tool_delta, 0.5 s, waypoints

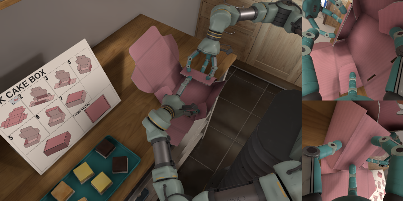R 224 746 755, -23 89 -38, -47 -45 -76, 73, tips 0 -34 147, 44 25 147, -44 25 146. L 141 753 624, 50 35 80, 65 46 -60, 142, tips 0 84 145, 69 -40 147, -73 -42 146. Base. Camera 1686, 1 78 62, 100 -1 0

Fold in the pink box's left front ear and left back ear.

R500500501500500500501t500500500i501500500m500500501 L515491493500500500500t500496502i500500500m504502501 B500500500
